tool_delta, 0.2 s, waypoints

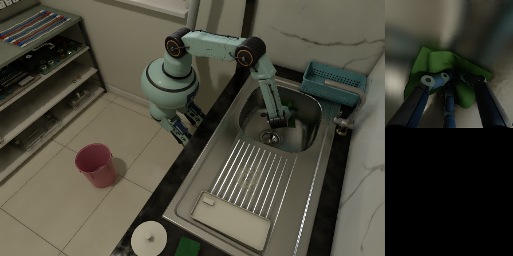R 496 1016 966, 41 53 74, 40 -84 38, 6, tips 0 0 146, 8 14 148, -14 10 141. Base. Camera 1714, -1 77 64, 100 1 0

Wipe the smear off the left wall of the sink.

R526495501500501500508t500523484i473475476m514490491 B500500500
